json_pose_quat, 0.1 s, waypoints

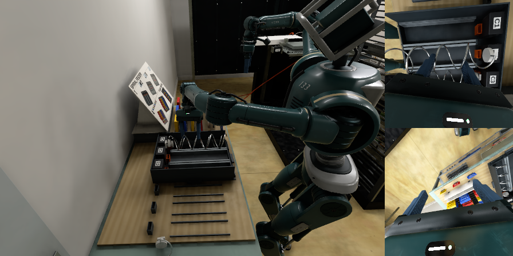R 344 -336 345, 0 0 -100, 0 100 0, 110. L 525 93 152, -11 34 -93, 99 6 -10, 62. Base. Camera 250 776 678, 30 -78 -55, -94 -33 -5
{"right": {"position": [0.344, -0.336, 0.345], "rotation": [0.000, 0.000, 1.000, 0.000], "gripper": 0.110}, "left": {"position": [0.525, 0.093, 0.152], "rotation": [0.160, -0.679, -0.711, -0.085], "gripper": 0.062}, "base": [0.000, 0.000, 0.000]}

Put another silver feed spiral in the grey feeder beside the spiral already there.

{"right": {"position": [0.344, -0.335, 0.345]}, "left": {"position": [0.526, 0.092, 0.131], "rotation": [0.158, -0.682, -0.709, -0.087], "gripper": 0.056}}
